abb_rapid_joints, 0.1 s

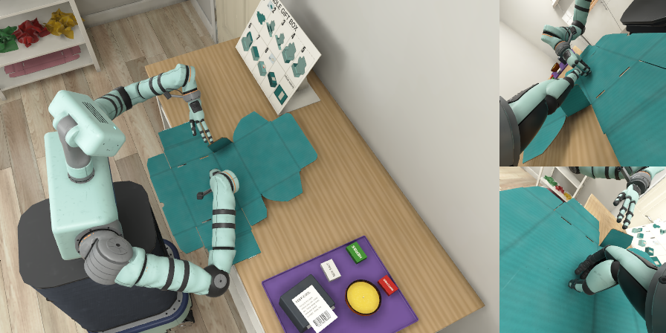R joints 61 31 -48 106 96 -86 15, 424 33 855, -7 1 -100, 11 99 0, 12, tips 16 25 105, 18 50 106, 3 50 105. L joints 27 51 4 114 130 -110 -8, 431 252 909, 4 -14 -99, -17 97 -15, 24, tips 47 -87 62, 22 -118 84, 3 -129 86. Torso joints 192. Base. Camera 298 -733 2202, 17 51 -84, 95 -30 1
T_ROB_R: MoveAbsJ [61.4,30.6,-47.8,105.9,96.4,-86.3,15.3], vmax, fine, tool0;
T_ROB_R: g_MoveTo 12.0;
T_ROB_R: Set_thumb [16.0,25.4,105.1];
T_ROB_R: Set_index [18.0,50.3,105.6];
T_ROB_R: Set_middle [3.2,49.7,104.9];
T_ROB_L: MoveAbsJ [27.4,51.2,4.1,113.6,129.6,-109.5,-8.0], vmax, fine, tool0;
T_ROB_L: g_MoveTo 24.2;
T_ROB_L: Set_thumb [46.7,-87.0,62.1];
T_ROB_L: Set_index [22.0,-118.5,84.1];
T_ROB_L: Set_middle [3.5,-129.1,85.5];
Set_torso [192.1];
Set_base [0.0,0.0,0.0];

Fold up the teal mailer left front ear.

T_ROB_R: MoveAbsJ [60.8,29.7,-47.8,103.4,95.9,-85.6,12.9], vmax, fine, tool0;
T_ROB_R: g_MoveTo 13.1;
T_ROB_R: Set_thumb [11.5,26.4,105.1];
T_ROB_R: Set_index [18.0,50.1,105.6];
T_ROB_R: Set_middle [2.6,55.1,107.6];
T_ROB_L: MoveAbsJ [14.9,49.4,14.1,119.7,135.0,-107.6,-12.1], vmax, fine, tool0;
T_ROB_L: g_MoveTo 23.8;
T_ROB_L: Set_thumb [47.1,-87.2,62.6];
T_ROB_L: Set_index [22.2,-120.3,81.5];
T_ROB_L: Set_middle [3.7,-129.2,85.5];
Set_base [0.3,0.0,0.0];
